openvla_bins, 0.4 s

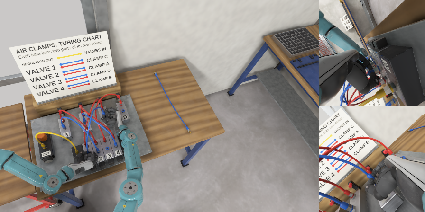R -308 42 1147, -96 -22 17, 28 -76 58, 0, tips 18 36 105, 18 58 108, 7 45 63. L -344 219 1039, -5 -62 78, -99 -8 -13, 0, tips 18 -36 106, 19 -58 108, 7 -45 63. Base. Camera 1125, 12 -49 -86

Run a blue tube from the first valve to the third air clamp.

128 125 123 128 128 128 2 128 128 128 128 128 128 128 128 128 128 128 128 128 128 128 0 128 128 128 128 128 128 128 128 128 128 128 128
